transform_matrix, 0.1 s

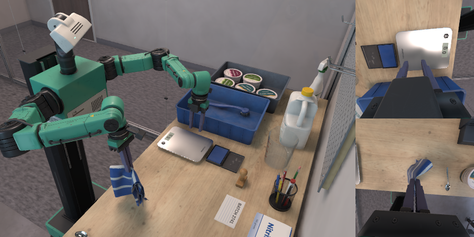R 476 -177 1084, 17 0 -99, 0 -100 0, 3. L 540 212 1019, 0 -7 -100, -100 -1 0, 35. Camera 936 -700 1807, -38 71 -60, 87 49 3
right matrix: 0.985 -0.002 0.171 0.476 -0.002 -1.000 -0.001 -0.177 0.171 0.001 -0.985 1.084; gripper: 0.003
left matrix: 0.013 -1.000 -0.003 0.540 -0.998 -0.013 -0.068 0.212 0.068 0.004 -0.998 1.019; gripper: 0.035

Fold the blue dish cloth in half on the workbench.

right matrix: 0.985 -0.002 0.171 0.476 -0.001 -1.000 -0.001 -0.177 0.171 0.001 -0.985 1.084; gripper: 0.005
left matrix: 0.013 -1.000 -0.003 0.540 -0.998 -0.013 -0.068 0.212 0.068 0.003 -0.998 1.019
